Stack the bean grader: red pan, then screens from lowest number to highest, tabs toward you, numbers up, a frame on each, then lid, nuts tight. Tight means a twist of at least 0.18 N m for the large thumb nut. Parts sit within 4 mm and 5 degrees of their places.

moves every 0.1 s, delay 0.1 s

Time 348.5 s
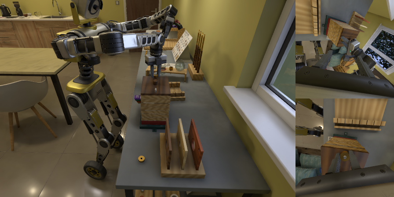C533 R509603470500600501597500523027e462540415 L522561504474568431512431428075e495550595

R500500502500553501500
R500500502500541501500
R499500502500520501500
R499500502500506501500
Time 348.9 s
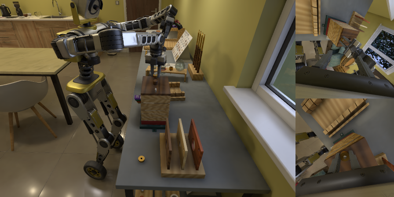C533 R509603470500600501591500460027e462538416 L522561504474568431512431428075e495550595

L500500501
hold
R499500502500500501515
R499500502500500501513
hold
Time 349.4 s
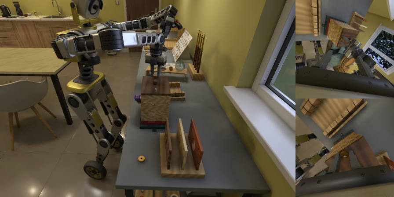C533 R509603470500600501591500458027e462538416 L522561504474568431512431428075e495550595

hold
R500500499500489500500 L500500499
R500500499501468500500
R499500500501453500500
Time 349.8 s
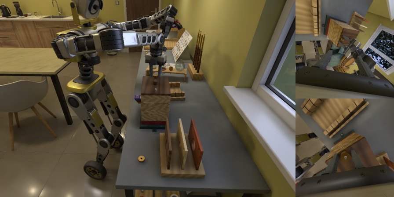C533 R509603470500600501593501464040e462538416 L522561504474568431512431428075e495550595

R500500500500448499500
R500500501500447499500e501502501 L500500501
R500500500500448500500
R500500500500448499500
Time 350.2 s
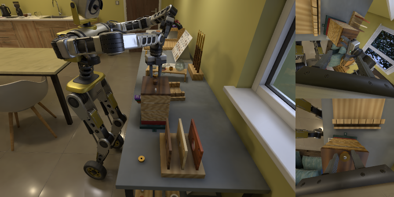C533 R509603470499600501593500536040e462540415 L522561504474568431512431428075e495550595

R500500500501447499500
R500500500501447500500
R500500500500448500500
R500500500500448499500
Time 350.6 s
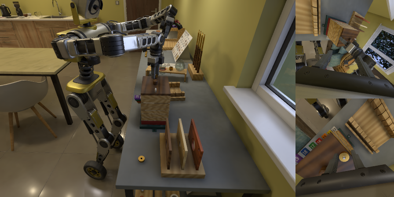C533 R509603470499600501540499592040e463542415 L522561505474568431512431428075e494550595

R500501500500448499500
R500501500501448499500
R500500500501447500500
R500500499500447500500
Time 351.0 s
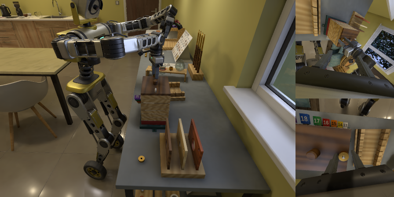C533 R509603471499600501464499593040e463545415 L522561505474568431512431428075e494550595

R500500500500448499500
R500500500501448499500
R500500499501448499500
R500500499500448499500
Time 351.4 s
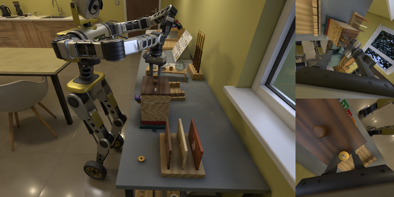C533 R509603470499600501409499540040e463547414 L522561505474568431512431428075e494550595

R499500500500448500500e500500500
R499500501500447500500
R500500500500447499500
R500500500500448499500
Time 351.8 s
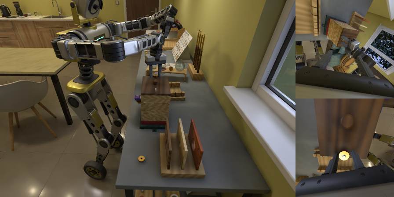C533 R508603470499600501407500464040e463547414 L522561505474567431512431428075e494550595

R500500500500448500500
R500500500500459500500
R500500500500480500500
hold
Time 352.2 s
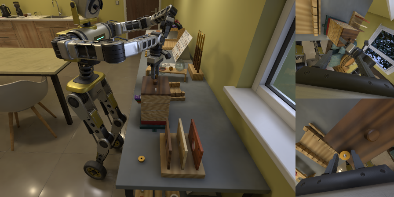C533 R508603470499600501454500411040e463548414 L522561505474568431512431428075e494550595

hold
R500500500500500500493
hold
hold
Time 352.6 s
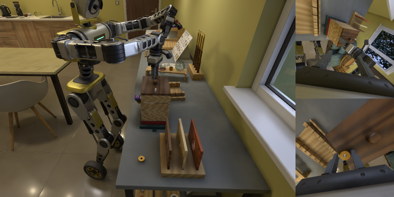C533 R508603470499600501458500409038e463548414 L522561505474568431512431428075e494550595

R500500500500500500493
hold
R501500501501500500493 L501500500
hold
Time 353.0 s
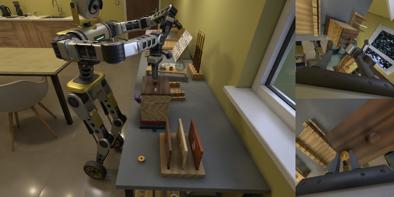C533 R508603470499600501458500409028e463548414 L522561504474568431512431428075e494550595

hold
R501500501500513500504
R501500501500535500500
R501500501500550500500
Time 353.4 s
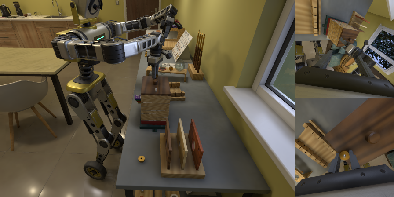C533 R508603470499600501452500413027e463549414 L523561504474568431512431428075e495550595

R500500500500555500500
R500500500500556501500e500494501
R500500500500556501500
R499500499499556501500 L499500499
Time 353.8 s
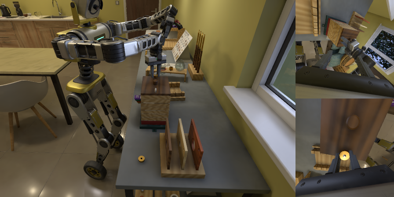C533 R509603470500600501404500472027e463547414 L523561505474568431512431428075e495550595

R498500499499556501500
R498500499500556502500
R497500499500556502500
R497500499500556502500
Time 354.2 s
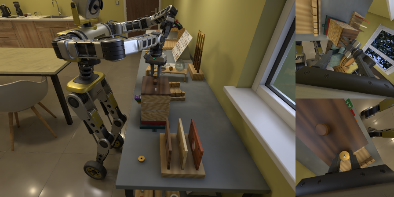C533 R509603470500600501415500552027e463546414 L523561504474567431512431428075e495550595

R496500499500556502500
R496500500500556502500
R495500500500556502500e500492502
R496500502500555502500 L499499501
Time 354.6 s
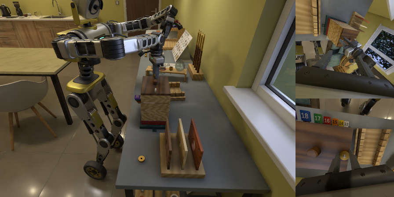C533 R510603470501600501481499598027e463544414 L523561504474567431512431428075e495550595

R495500502500556502500
R495500502501556502500
R496500503501556502500
R498500502501556502504
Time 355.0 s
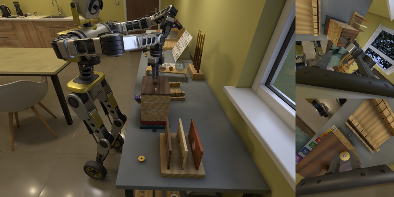C533 R509603470501600501559499581029e462541414 L523561504474568431512431428075e495550595

R499500501500557501500
R499500500500544501500
R499500500500521501504
R499500498499507501504 L500500499
